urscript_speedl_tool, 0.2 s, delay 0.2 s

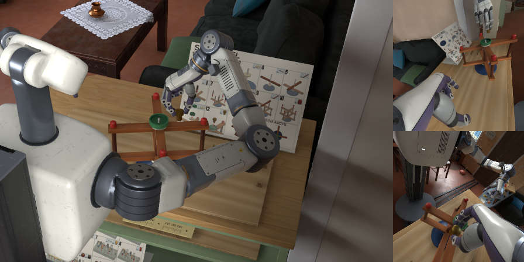R 2 944 1232, 4 99 -12, -100 3 -9, 20, tips 15 29 124, 24 63 126, 6 63 125, -11 43 56, -22 42 51. L -360 998 1344, 16 94 -30, -88 0 -47, 46, tips 15 -5 125, 15 -89 126, 6 -43 74, -10 -40 66, -21 -39 59. Base. Camera 1928, 4 64 77, 100 -6 0

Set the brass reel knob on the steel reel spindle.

speedl(in_tool([-0.031, 0.058, 0.041, -0.01, -0.15, -0.17]), a=5) # right
rq_move(242) # right
set_thumb([0.000, 0.000, 0.000]) # right
set_index([0.000, 0.000, 0.000]) # right
set_middle([0.000, 0.000, 0.000]) # right
set_ring([0.000, 0.000, 0.000]) # right
set_little([0.000, 0.000, 0.000]) # right
speedl(in_tool([0.000, 0.000, 0.000, 0.00, 0.00, 0.00]), a=5) # left
rq_move(134) # left
set_thumb([0.000, 0.000, 0.000]) # left
set_index([0.000, 0.000, 0.000]) # left
set_middle([0.000, 0.000, 0.000]) # left
set_ring([0.000, 0.000, 0.000]) # left
set_little([0.000, 0.000, 0.000]) # left
set_base([0.000, 0.000, 0.00])
